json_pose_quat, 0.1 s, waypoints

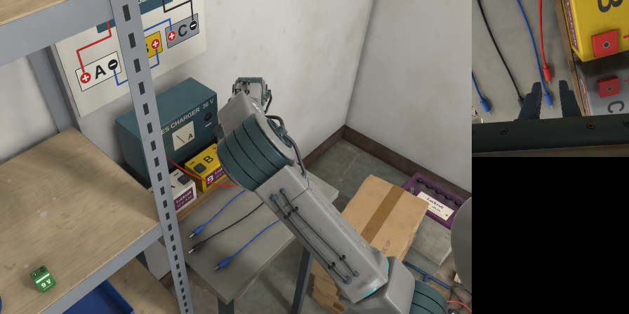R 601 -98 86, 0 -5 -100, 100 -3 0, 24. Base. Camera -16 404 907, 56 -41 -72, -59 -81 -1
{"arm": {"position": [0.601, -0.098, 0.086], "rotation": [0.019, 0.718, 0.696, -0.018], "gripper": 0.024}, "base": [0.000, 0.000, 0.000]}

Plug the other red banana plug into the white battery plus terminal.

{"arm": {"position": [0.597, -0.105, 0.055], "rotation": [0.018, 0.743, 0.668, -0.019]}, "base": [0.001, 0.000, 0.000]}
